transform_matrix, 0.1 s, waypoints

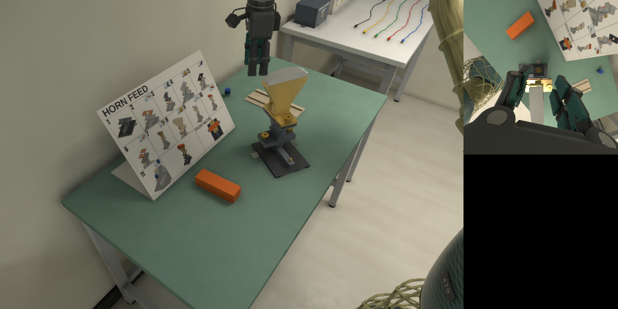R 659 -433 344, 0 0 -100, 28 -96 0, 49. Base. Camera 597 354 781, 11 -70 -70, -99 -17 1
matrix: 0.959 0.284 0.004 0.659 0.284 -0.959 0.000 -0.433 0.004 0.001 -1.000 0.344; gripper: 0.049
base: 0.000 0.000 0.000

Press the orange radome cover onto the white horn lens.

matrix: 0.995 0.096 0.013 0.698 0.096 -0.995 0.001 -0.402 0.013 0.001 -1.000 0.311; gripper: 0.054
